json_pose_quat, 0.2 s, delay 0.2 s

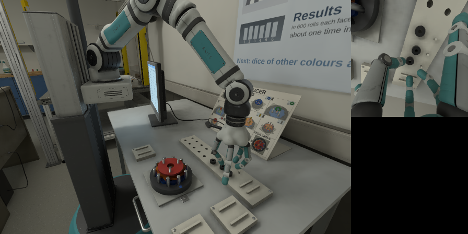R 466 -440 77, -1 0 -100, 92 -39 -1, 37, tips 0 -27 147, 111 -36 131, 16 21 147, -16 22 146, -113 -37 129. Base. Camera 162 -835 436, 25 90 -37, 96 -28 -3
{"arm": {"position": [0.466, -0.440, 0.077], "rotation": [0.004, -0.834, -0.552, 0.003], "gripper": 0.037, "thumb": [0.000, -0.027, 0.147], "index": [0.111, -0.036, 0.131], "middle": [0.016, 0.021, 0.147], "ring": [-0.016, 0.022, 0.146], "little": [-0.113, -0.037, 0.129]}, "base": [0.000, 0.000, 0.000]}

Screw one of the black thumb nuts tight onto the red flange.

{"arm": {"position": [0.468, -0.441, 0.068], "rotation": [-0.001, -0.829, -0.559, 0.002], "gripper": 0.038, "index": [0.113, -0.037, 0.128], "middle": [0.016, 0.022, 0.147], "ring": [-0.016, 0.022, 0.147]}}
